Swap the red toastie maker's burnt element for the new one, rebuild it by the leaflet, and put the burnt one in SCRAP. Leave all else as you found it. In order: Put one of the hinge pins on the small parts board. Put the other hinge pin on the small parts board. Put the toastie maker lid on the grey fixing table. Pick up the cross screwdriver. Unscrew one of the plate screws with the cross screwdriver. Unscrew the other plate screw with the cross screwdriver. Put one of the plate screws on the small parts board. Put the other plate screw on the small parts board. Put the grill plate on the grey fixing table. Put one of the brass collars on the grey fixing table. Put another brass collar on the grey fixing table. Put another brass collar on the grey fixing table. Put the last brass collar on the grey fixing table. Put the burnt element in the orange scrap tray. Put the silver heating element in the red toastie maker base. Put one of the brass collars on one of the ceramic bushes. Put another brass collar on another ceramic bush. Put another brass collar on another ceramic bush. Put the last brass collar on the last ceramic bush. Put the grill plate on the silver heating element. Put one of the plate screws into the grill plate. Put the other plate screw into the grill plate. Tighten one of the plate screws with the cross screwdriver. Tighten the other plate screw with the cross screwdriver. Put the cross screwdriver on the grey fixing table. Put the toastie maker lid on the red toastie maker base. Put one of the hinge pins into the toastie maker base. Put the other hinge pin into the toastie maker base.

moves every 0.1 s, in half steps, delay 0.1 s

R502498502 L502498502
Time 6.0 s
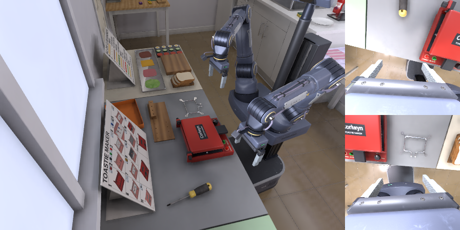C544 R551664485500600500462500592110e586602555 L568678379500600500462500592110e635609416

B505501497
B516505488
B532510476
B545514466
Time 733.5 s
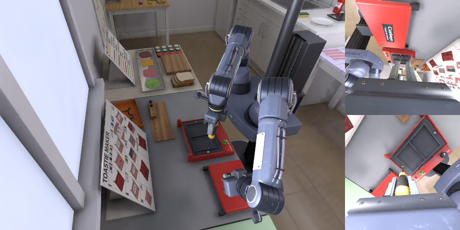C544 R535670400498600501534500594029e565598472 L544673349485571569402500479018e573601378

R502498502500402500500
R504498503500404500500
R504498503500402500500
R502498502500406500500
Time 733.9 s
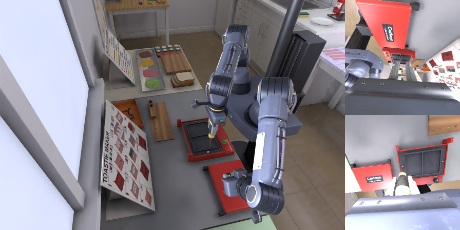C544 R535670401498600500467500594029e561597475 L544673349485571569402500479018e573601378

R502498502500404500500
R501498504500406500500
R501498504500402500500
R502498502500402500500
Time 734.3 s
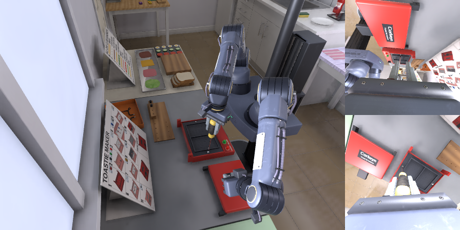C544 R535670401499600499415500552029e557598476 L544673349485571569402500479018e573601378

R502498502500404500500
R504498503500404500500
R504498503500404500500
R502500502500402500500
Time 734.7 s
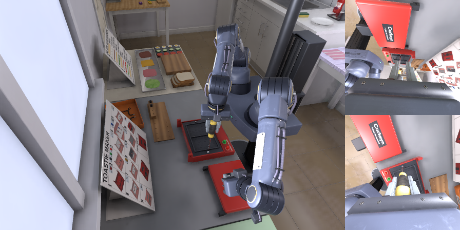C544 R536670401500600498401500486029e553599478 L544673349485571569402500479018e573601378

R501500504500404500500
R501498504500404500500
R502498502500404500500
R502498502500404500500
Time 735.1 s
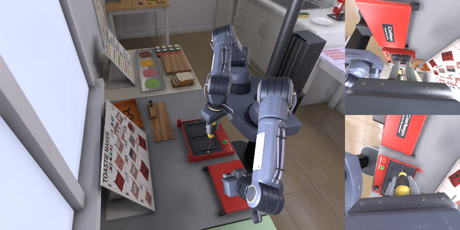C544 R535670401501600499432500427029e549601478 L544673349485571569402500479018e573601378

R502498502500404500500
R502498502500404500500
R502498502500406500500
R502498502500424500500
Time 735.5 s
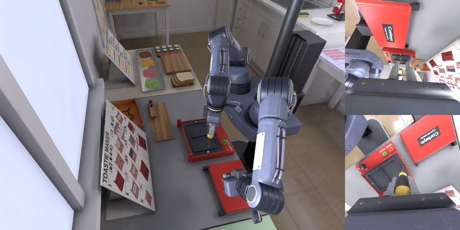C544 R535670401502600500492501400029e546604478 L544673349485571569402500479018e573601378

R501498504498458500500
hold
hold
hold
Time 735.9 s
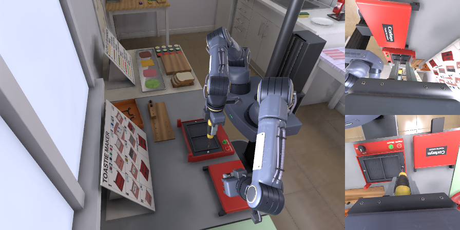C544 R535670401502600500519500402029e545604479 L544673349485571569402500479018e573601378

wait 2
R502502502
R502504502
R502504502
R501504504
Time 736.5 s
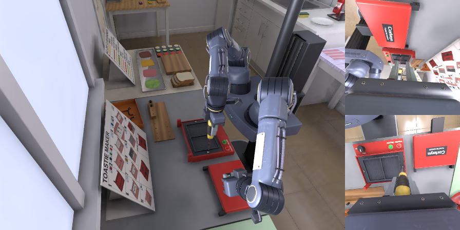C544 R535671401502600500519500402029e545604478 L544673349485571569402500479018e573601378

R501504504
R501506504
hold
R502504502
hold
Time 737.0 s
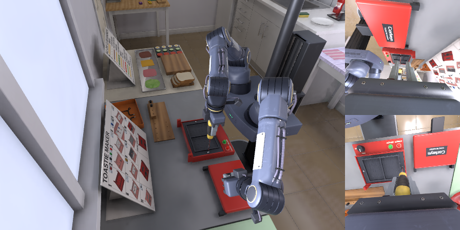C544 R535671401502600500519500402029e544604479 L544673349485571569402500479018e573601378

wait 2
R501504504
hold
R501506504
hold
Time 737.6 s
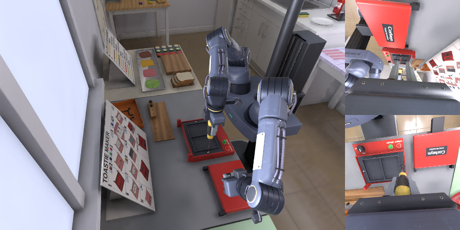C544 R535671401502600500519500402029e544604479 L544673349485571569402500479018e573601378

R502508500502512500500
R502508500502536500500
R501508504500554500500
R501506504500560500500
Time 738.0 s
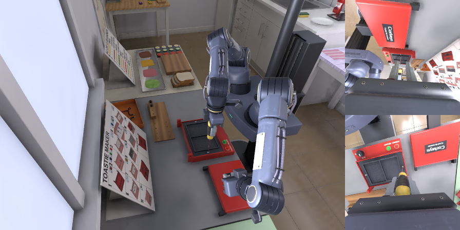C544 R535671401502600500498500400029e546604478 L544673349485571569402500479018e573601378

R501506504500560500500
R502506500502562500500
R501508504500562500500
R501508504500562500500
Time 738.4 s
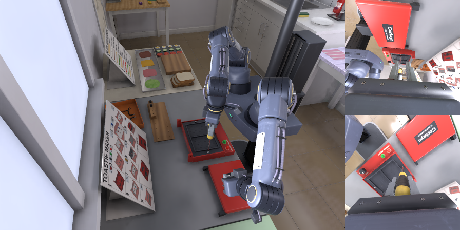C544 R535671401502600499457500410029e548602478 L544673349485571569402500479018e573601378

R501508504500562500500
R502508500502562500500
R502508500502564500500
R501506504500562500500
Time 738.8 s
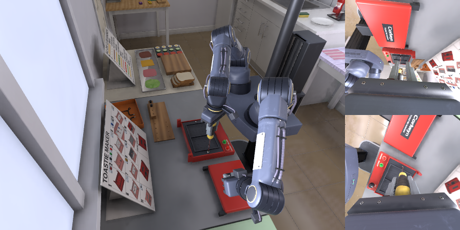C544 R535671401501600499423500437029e550601477 L544673349485571569402500479018e573601378

R501508504500562500500
R501506504500562500500
R501508504500564500500
R501508504500562500500
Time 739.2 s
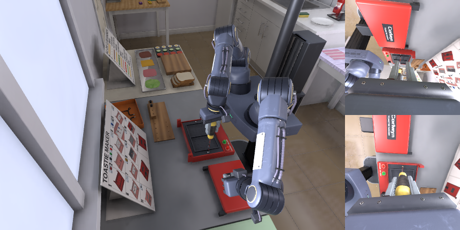C544 R535671401500600498403500476029e552600477 L544673349485571569402500479018e573601378

R501508504500560500500
R502508500502562500500
R501508504500564500500
R501508504500562500500
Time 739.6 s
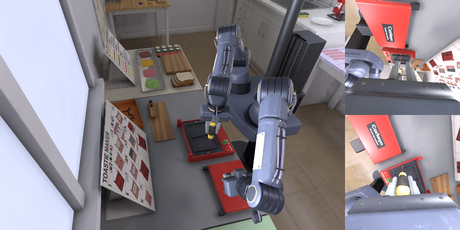C544 R535671401500600498402500518029e555599476 L544673349485571569402500479018e573601378

R501508504500562500500
R502508500502562500500
R501508504500564500500
R501506504500562500500
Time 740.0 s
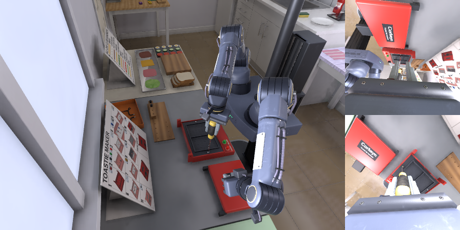C544 R535671401499600499419500558029e558598475 L544673349485571569402500479018e573601378

R501508504500562500500
R501508504500562500500
R501508504500562500500
R501508504500562500500
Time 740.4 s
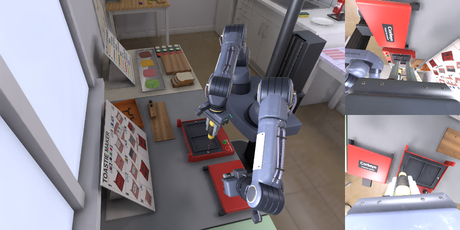C544 R535671401498600498450500587029e561598475 L544673349485571569402500479018e573601378

R499508504500562498500
R501508504500562500500
R501508504500562500500
R502508500502562500500
